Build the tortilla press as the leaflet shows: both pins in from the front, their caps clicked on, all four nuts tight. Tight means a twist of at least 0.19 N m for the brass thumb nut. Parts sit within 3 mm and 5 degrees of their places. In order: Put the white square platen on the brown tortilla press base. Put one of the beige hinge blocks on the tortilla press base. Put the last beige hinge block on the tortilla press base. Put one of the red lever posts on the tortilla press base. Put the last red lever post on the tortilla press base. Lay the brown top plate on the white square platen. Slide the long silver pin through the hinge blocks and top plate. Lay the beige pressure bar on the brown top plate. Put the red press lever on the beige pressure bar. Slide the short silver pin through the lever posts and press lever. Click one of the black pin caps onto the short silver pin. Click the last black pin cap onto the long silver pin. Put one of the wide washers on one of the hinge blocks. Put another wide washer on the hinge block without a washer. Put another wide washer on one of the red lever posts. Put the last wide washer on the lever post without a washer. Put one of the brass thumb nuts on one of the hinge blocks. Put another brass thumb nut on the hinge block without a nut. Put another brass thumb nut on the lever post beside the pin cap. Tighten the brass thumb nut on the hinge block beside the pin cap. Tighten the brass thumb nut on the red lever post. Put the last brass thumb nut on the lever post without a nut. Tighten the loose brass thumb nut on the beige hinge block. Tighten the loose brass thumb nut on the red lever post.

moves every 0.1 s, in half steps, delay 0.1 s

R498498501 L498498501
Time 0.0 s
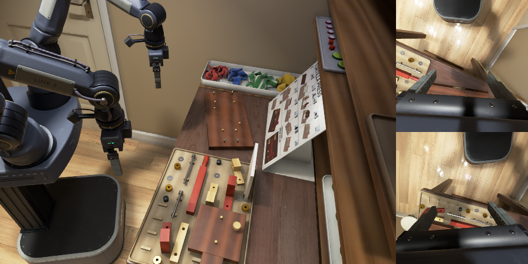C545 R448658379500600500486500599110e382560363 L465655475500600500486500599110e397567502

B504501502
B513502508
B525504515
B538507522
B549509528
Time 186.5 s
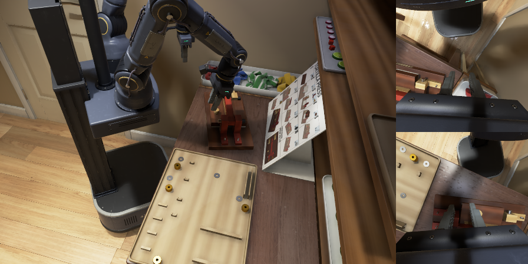C545 R515676459477597499473494596032e478566433 L486671543500600499477501597030e432559563

R414532391501486480500 L429500618502480499500
R419558395501486480500 L435498605502482499500
R425578401501488483500 L444498587501486502500
R440590420500490486500 L463500557501492502500
R458588444500492488500 L481500529503496501500
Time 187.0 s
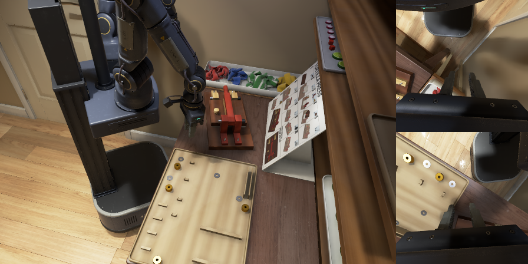C545 R494688432495600500461498592032e461561434 L469671571500600499462501592030e414557576

R476584468 L493500512
R488570486499498498500
R498548497
R499524498
hold
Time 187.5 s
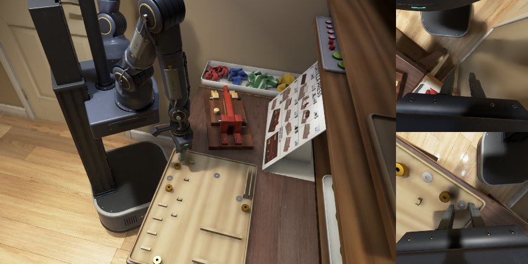C545 R489708424500600500458500591032e479571424 L467672575500600500460500592030e411558577

R497500499
hold
hold
hold
R498500501
R500500500
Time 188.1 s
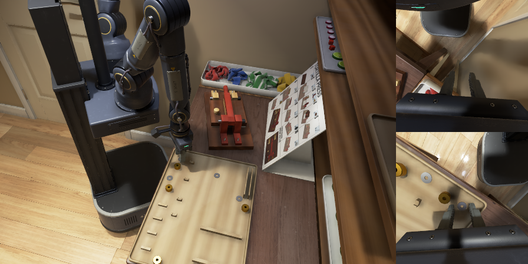C545 R488709424500600500458500591032e481572424 L467672575500600500460500592030e411558577

hold
hold
R498500501
hold
hold
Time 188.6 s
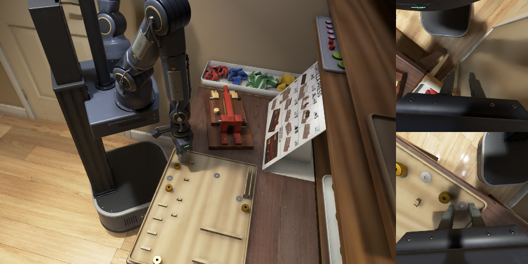C545 R489709424500600500458500591032e482572424 L467672575500600500460500592030e411558577

hold
R498500501
R498502501
R501504502
R501504502
R500504500
R498506501
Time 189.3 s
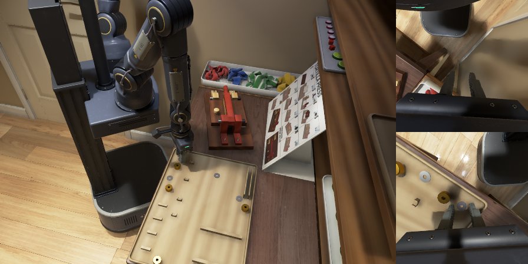C545 R489710424500600500458500591032e483573425 L467672575500600500460500592030e411558577

R497510499
R497510499
R500508500
R498498501
hold
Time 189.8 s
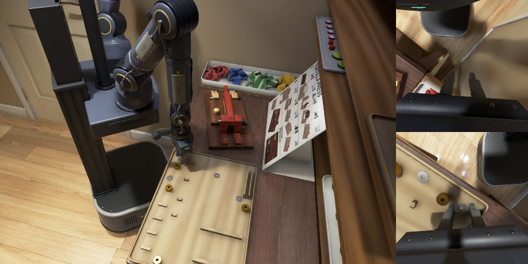C545 R489712424500600500458500591032e486575425 L467672575500600500460500592030e411558577

hold
hold
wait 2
R499500498500500500468
R500500500
hold
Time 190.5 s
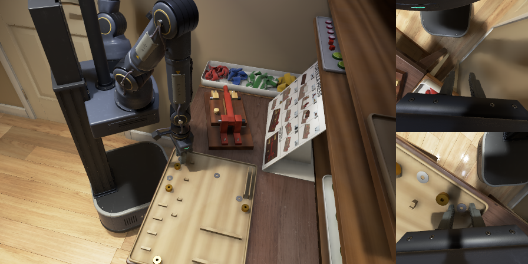C545 R489712424500600500458500591032e486575425 L467672575500600500460500592030e411558577

hold
hold
hold
hold
hold
R499490498
